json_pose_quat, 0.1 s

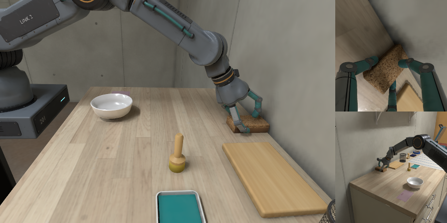R 835 -151 942, 59 -2 -81, 37 -88 29, 59, tips 0 -41 147, 23 13 143, -36 26 147. Camera 537 -653 1226, 9 88 -46, 100 -8 5
{"arm": {"position": [0.835, -0.151, 0.942], "rotation": [0.085, 0.922, 0.229, 0.299], "gripper": 0.059, "thumb": [0.000, -0.041, 0.147], "index": [0.023, 0.013, 0.143], "middle": [-0.036, 0.026, 0.147]}}

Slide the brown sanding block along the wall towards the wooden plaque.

{"arm": {"position": [0.832, -0.150, 0.942], "rotation": [0.087, 0.922, 0.230, 0.299], "gripper": 0.082, "thumb": [0.000, -0.056, 0.147], "index": [0.043, 0.024, 0.146], "middle": [-0.050, 0.031, 0.147]}}
